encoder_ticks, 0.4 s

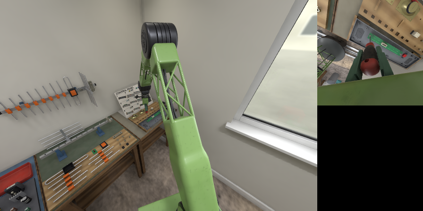R joints -4 36 104 -1 40 -73, 830 55 168, 0 -1 -100, 98 -21 0, 32. Torso joints 615. Base. Camera 25 170 760, 79 -23 -56, -28 -96 0
2001,2456,3233,2042,2506,1213,32,615,0,0,2048

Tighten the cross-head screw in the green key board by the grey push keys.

2001,2458,3235,2042,2503,1213,0,615,0,0,2048
